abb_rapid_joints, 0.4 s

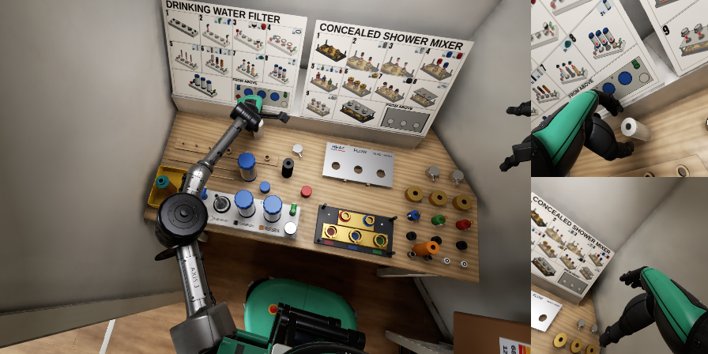R joints -30 138 47 95 94 -53 49, 585 -208 465, 21 0 -98, 98 0 21, 96, tips 15 -12 123, 21 106 124, 4 106 125, -13 107 122, -28 104 102. L joints 93 40 -115 54 82 -38 37, 682 357 126, 0 0 -100, -98 -20 0, 57, tips 15 -11 124, 23 -82 125, 7 -82 125, -10 -40 66, -21 -39 60. Torso joints 332. Base. Camera 204 191 1023, 30 9 -95, 25 -97 -1
T_ROB_R: MoveAbsJ [-30.3,138.0,47.4,94.5,94.1,-52.8,48.7], vmax, fine, tool0;
T_ROB_R: g_MoveTo 96.0;
T_ROB_R: Set_thumb [15.0,-12.0,123.1];
T_ROB_R: Set_index [21.1,105.7,124.2];
T_ROB_R: Set_middle [4.0,106.2,125.3];
T_ROB_R: Set_ring [-12.5,106.7,121.6];
T_ROB_R: Set_little [-28.2,104.4,102.2];
T_ROB_L: MoveAbsJ [93.0,39.9,-114.6,54.4,82.3,-37.9,37.5], vmax, fine, tool0;
T_ROB_L: g_MoveTo 56.6;
T_ROB_L: Set_thumb [15.2,-10.7,124.3];
T_ROB_L: Set_index [23.5,-82.2,125.2];
T_ROB_L: Set_middle [6.5,-82.5,125.3];
T_ROB_L: Set_ring [-9.6,-40.1,65.8];
T_ROB_L: Set_little [-21.3,-38.9,59.7];
Set_torso [331.6];
Set_base [0.0,0.0,0.0];

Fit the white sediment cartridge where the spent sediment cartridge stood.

T_ROB_L: MoveAbsJ [89.5,37.6,-113.9,50.7,82.4,-35.8,36.9], vmax, fine, tool0;
T_ROB_L: g_MoveTo 48.2;
T_ROB_L: Set_thumb [15.2,-13.8,124.3];
T_ROB_L: Set_index [23.5,-79.5,125.2];
T_ROB_L: Set_middle [6.5,-79.6,125.3];
T_ROB_L: Set_ring [-10.6,-40.0,65.8];
T_ROB_L: Set_little [-20.3,-38.9,59.7];
